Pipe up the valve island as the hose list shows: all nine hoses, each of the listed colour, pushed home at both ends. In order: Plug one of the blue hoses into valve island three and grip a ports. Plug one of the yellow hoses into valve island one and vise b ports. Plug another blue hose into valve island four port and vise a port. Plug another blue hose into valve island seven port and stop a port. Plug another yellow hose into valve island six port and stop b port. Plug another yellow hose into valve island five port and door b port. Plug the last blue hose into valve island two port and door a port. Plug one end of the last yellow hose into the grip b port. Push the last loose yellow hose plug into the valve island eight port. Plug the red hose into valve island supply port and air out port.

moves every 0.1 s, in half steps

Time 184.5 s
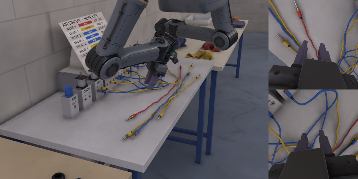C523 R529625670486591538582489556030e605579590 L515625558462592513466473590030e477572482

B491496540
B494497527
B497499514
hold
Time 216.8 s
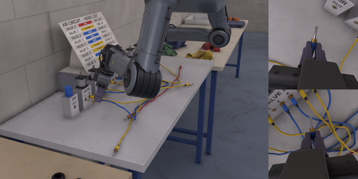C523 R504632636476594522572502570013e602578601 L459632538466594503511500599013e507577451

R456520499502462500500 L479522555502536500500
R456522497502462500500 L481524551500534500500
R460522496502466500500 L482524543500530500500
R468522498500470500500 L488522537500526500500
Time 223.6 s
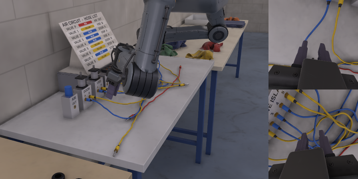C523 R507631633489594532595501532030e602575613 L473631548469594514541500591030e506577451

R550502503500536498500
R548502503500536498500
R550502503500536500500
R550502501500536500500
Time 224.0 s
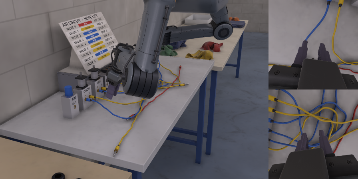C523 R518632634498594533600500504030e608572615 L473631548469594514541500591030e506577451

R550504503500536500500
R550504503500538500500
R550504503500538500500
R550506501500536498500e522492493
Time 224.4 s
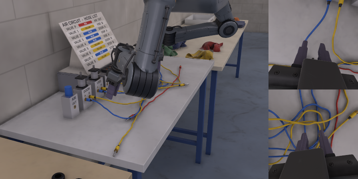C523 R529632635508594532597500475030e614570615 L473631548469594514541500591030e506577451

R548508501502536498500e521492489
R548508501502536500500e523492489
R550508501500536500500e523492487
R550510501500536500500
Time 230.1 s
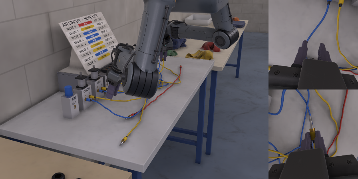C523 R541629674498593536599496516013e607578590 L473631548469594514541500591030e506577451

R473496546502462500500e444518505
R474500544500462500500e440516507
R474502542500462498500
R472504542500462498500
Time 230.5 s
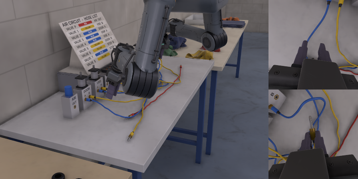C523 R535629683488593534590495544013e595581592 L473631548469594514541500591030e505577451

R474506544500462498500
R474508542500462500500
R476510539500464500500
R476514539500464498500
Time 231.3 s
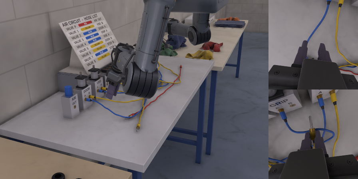C523 R524636700473594522551495586013e581579614 L473631548469594514541500591030e505577451

R484520529500470500500
R491512517500482498500
hold
R500502498500500500500
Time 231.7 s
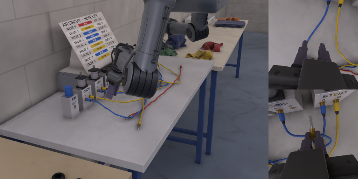C523 R522638703471594519541494591013e580576621 L473631548469594514541500591030e506577451

hold
hold
R495500490
R489504477
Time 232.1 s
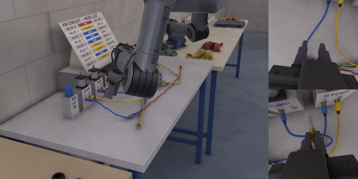C523 R521638702471594519541494591013e580576620 L473631548469594514541500591030e506577451

R482510465
R478514461
R474522473
R473530492
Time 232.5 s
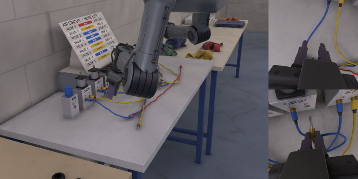C523 R516643695471594519541495591013e581578616 L473631548469594514541500591030e506577451

R476522505500500502500
R477510509
R478504507500502500500
R480500507
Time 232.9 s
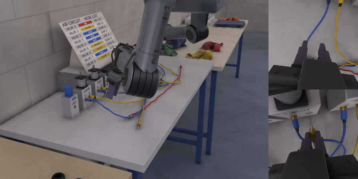C523 R512645697471594519542495591013e579577618 L473631548469594514541500591030e506577451

R480498507500500502500
R480498507
R482498509
R482498507502500502500
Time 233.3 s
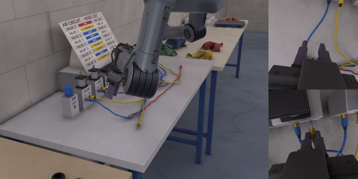C523 R508645698471594519541495591013e576576621 L473631548469594514541500591030e505577451

R480496507
R479496509502500504500
R479494509
R477492509502498506500
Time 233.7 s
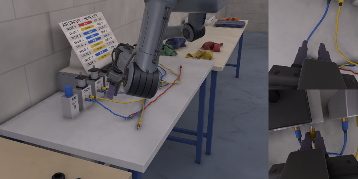C523 R507645699470594519542495591013e575576622 L474632548469594514541500591030e505577451

R471490512502498508500
R467490512
R463490514504500508500
R467490512
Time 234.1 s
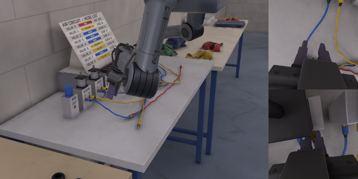C523 R504645700470593519542495591013e573575623 L474631548469594514541500591030e505577451

R471490510
hold
hold
R482496507500500504500
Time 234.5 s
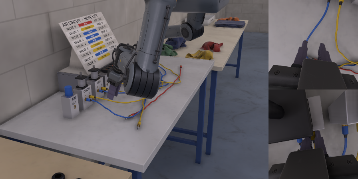C523 R504645700470593519542495591013e573575623 L474632547469594514541500591030e506577451

R494500502500500500500
R502500500500500500500
R508500496500500500500
R508500496
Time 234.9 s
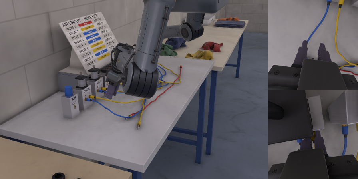C523 R504645700470594519542494591013e573575623 L473631548469594514541500591030e506577451

hold
R504500498
R500500498
hold
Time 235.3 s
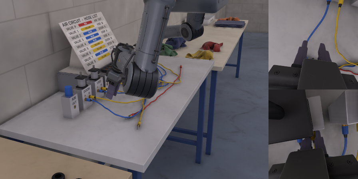C523 R504645700470593519542495591013e573575623 L473631548469594514541500591030e506577451

hold
hold
R502500500500500500514
hold
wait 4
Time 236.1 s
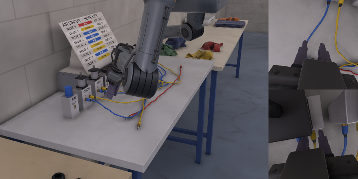C523 R504645700470594519542495591027e574575623 L473631548469594514541500591030e506577451

R502490498 L498498492
R508468494 L494494474
R517450479 L491490454
R526442458 L488486437
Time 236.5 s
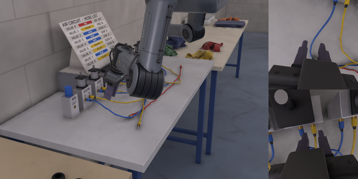C523 R507637697470593519542494591027e574577620 L472630541469594514541500591030e509576446

R534452434 L487484423
R539474412 L485482413
R536494398 L483480409
R532504394 L483480411e609492486
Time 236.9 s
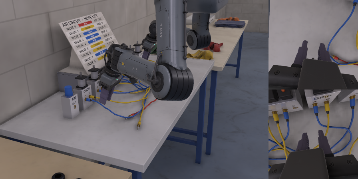C523 R515631678470593520542494591027e578582602 L468625522469594515542499591030e526573436

R528506392498500498503 L483480417e613496511
R522508391 L483482423e609500542
R518510395 L484486437e590502559
R518512403 L489490453e564504560
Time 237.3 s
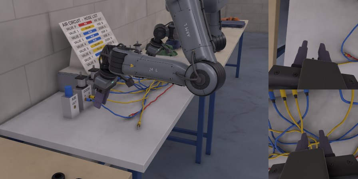C523 R520633654471594519542495591030e591582583 L465622506469594515542499591030e551573444

R515514421 L494494472e535504542
R513514441500498502500 L495496488e511502517
R508508463 Le498500502
hold
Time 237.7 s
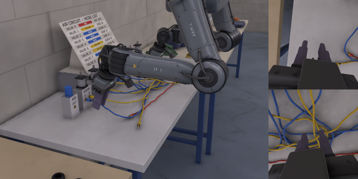C523 R522635643471594519541495591030e605578577 L465622503469594514541500591030e556574450

R500502498
hold
hold
R500494500 L500494500e502494504
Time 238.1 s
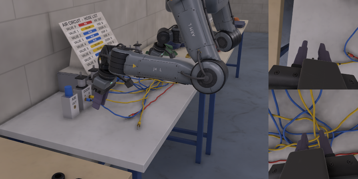C523 R522635643470594519541495591030e606578577 L465621503469594514541500591030e555574449

R500482500e494482492 L500482500e502482504
R500466500e494468492 L500468500e500468504
R500460500e498460498 L498460500e500462504
R500462500e502458502 L498460500e498458498
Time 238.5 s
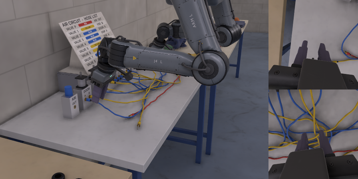C523 R522628643470594519541495591030e605572576 L465614504469594514541500591030e556568451

R500472500e502468504 L500472500e496466492
Re502486502 Le498484494
hold
L502500502
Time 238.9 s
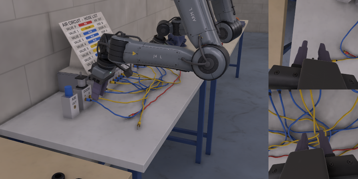C523 R522625643470594519541495591030e605568576 L465612503469594514541500591030e556564450

hold
hold
R497502478500492500500
R491506452500480500500
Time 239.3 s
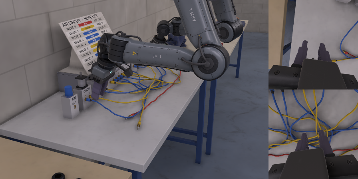C523 R522626639470594517537495593030e606567576 L465611504469594514541500591030e556563449

R486506433498472500500
R483502421498468498500
R481500413498464498500
R485500411498462500500
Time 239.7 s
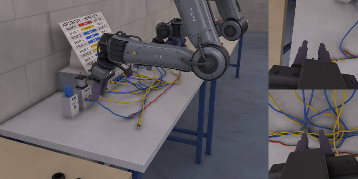C523 R518626622467594508512496599030e611565576 L465611504469594514541500591030e556563449

R483498411500462500500
R483498411500464500500
R483496411498464500500
R485496411498464500500
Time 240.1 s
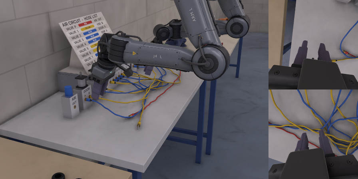C523 R514625602466594498484496599030e616563579 L465611504469594514541500591030e556563449

R483496413498464500500
R485496413498462498500
R483494411498462498500
R485496411498464500500
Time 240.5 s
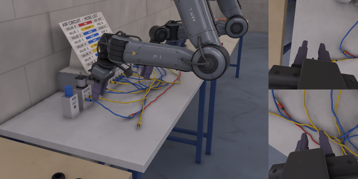C523 R511624582469594488457497590030e615564582 L465611504469594514541500591030e556563449

R485496413498464500500
R485498413498464498500
R483498411498464500500
R485502413498464500500
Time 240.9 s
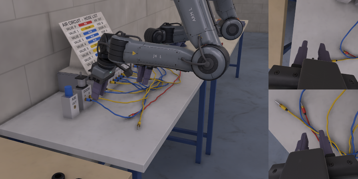C523 R507624563474594480434498575030e609567584 L465611503469594514541500591030e556563449

R487506415498462498500
R487510411498462498500
R487514413498464500500
R487522419498464500500
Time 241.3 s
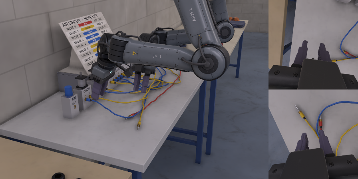C523 R504627544481594472415499553030e599570584 L465611504469594514541500591030e556563449

R487532423498464500500
R488542425498464500500
R492554438498464498500
R495562456498466498500
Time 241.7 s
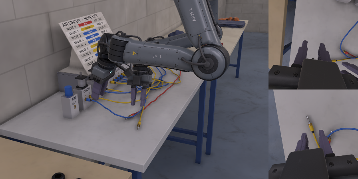C523 R502637529491594467404500528030e586573584 L465611503469594514541500591030e556563449

R498558474500472500500 L500500500
R499546490500480500500
R502526498498488500500
R500506500
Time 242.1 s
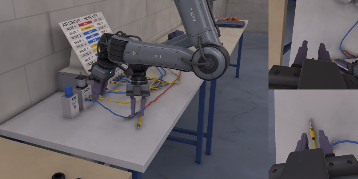C523 R502645526495594466401500514030e578573586 L465611504469594514541500591030e556563450

hold
hold
R504516500
R508532502502502500500
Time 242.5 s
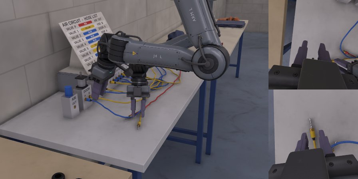C523 R503648526495594466401500515030e578573587 L465611503469594514541500591030e556563450

R506538504
R502536502
R500530500
R500520500
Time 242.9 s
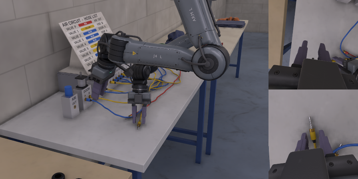C523 R503655527495594466401500515030e576573589 L465611504469594514541500591030e556563450

R500510500
R500502500
R500500500500500500470
hold
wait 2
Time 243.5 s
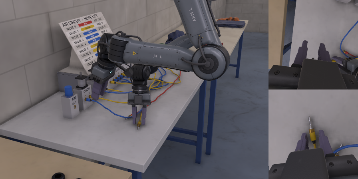C523 R503656527495594466401500515024e576573589 L465611504469594514541500591030e556563450

hold
hold
hold
hold
R500478500500504500500
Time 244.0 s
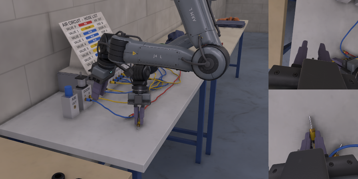C523 R503656527495594466401500515012e576573589 L465611504469594514541500591030e556563450

R500454506500508500500
R502442532500516500500
R503440560500524500500
R507446584500530500500e566494494
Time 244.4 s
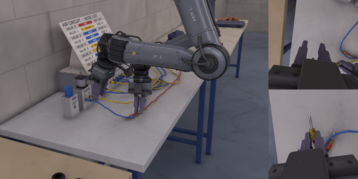C523 R503644533490594467404500527012e584573589 L465611503469594514541500591030e556564450

R508458596500534498500e566490490
R508468602500536498500e558490491
R504472606502538500500e547490489
R506476608502536500500
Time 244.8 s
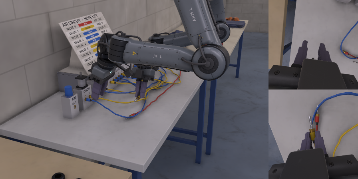C523 R505636556482594471415500552012e597571587 L465611504469594514541500591030e556563450

R508480606500536500500
R506484606500536500500
R506484608502536500500
R508486610502536500500
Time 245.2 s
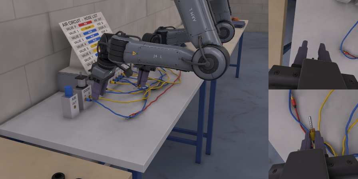C523 R507631579475594477432500574012e602569583 L465611504469594514541500591030e556563450

R508488610500536498500
R506490608500536498500e480506493
R506490608502536500500e480506503
R508494610502534500500e481506517
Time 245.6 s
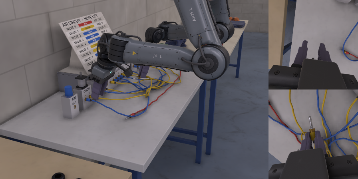C523 R508629603469594485455500589012e599570582 L465611503469594514541500591030e556564450

R509496612502534500500e479506525
R506498612502536500500e482504531
R508500610502536500500e482502535
R509502612502536500500e482502537
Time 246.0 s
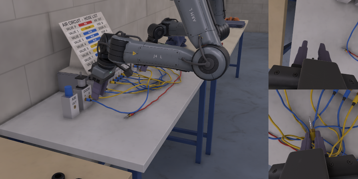C523 R510629628467594494481500598012e595571588 L465611503469594514541500591030e556564450

R508506612502536500500e482500537
R506508610502536500500
R506512610502536500500
R508516610502534500500
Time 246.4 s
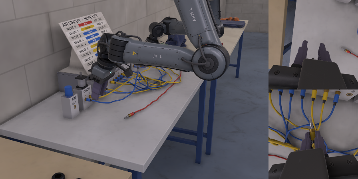C523 R511631652466594503509500600012e591571597 L465611503469594514541500591030e556563450

R510518610502534500500
R508520604502534500500
R508522596502532498500
R506518576502524498500
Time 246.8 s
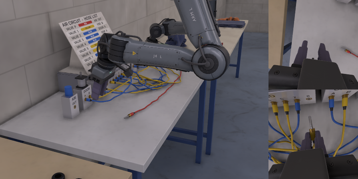C523 R513636674468594511535500594012e587570607 L465611503469594514541500591030e556563450

R505514554502516500500
R504508528502510500500
R503502510
hold
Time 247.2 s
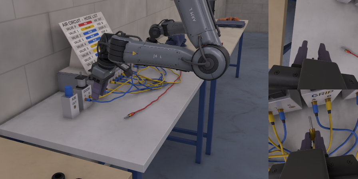C523 R513638682470594515543500590012e586569611 L465611503469594514541500591030e556563450

R500500500
hold
R493502490
R487504479500498500500
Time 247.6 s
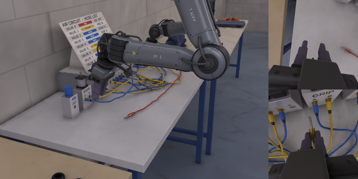C523 R513638681470594515542500591012e586569611 L465611504469594514541500591030e556563450

R478510465
R472516460
R470524472500498500500
R471530490
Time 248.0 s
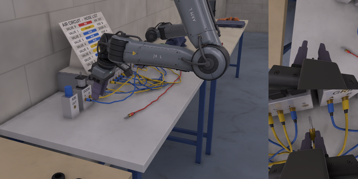C523 R507642673470594514541500591012e586570608 L465611503469594514541500591030e556563450

R472522504
R477510509
R480504509
R482500509
